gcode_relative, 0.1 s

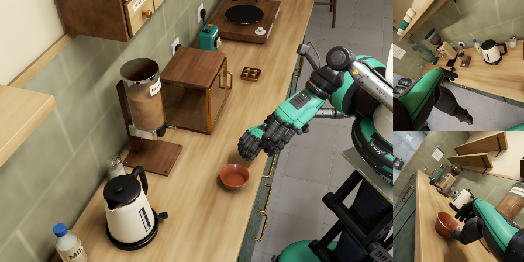R 325 -322 84, 62 20 -76, 73 22 65, 28, tips 15 25 124, 21 68 125, 4 68 125, -12 69 122, -27 71 109. L 430 -21 507, 0 0 -100, -100 0 0, 96, tips 15 12 123, 21 -106 124, 4 -106 125, -13 -107 122, -28 -104 102. Camera 876 498 1181, -28 -66 -70, -90 43 -5

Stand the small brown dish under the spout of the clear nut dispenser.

T1 G91 G1 X5.4 Y2.5 Z-10.1 A0.0 B0.0 C0.0 S28.0
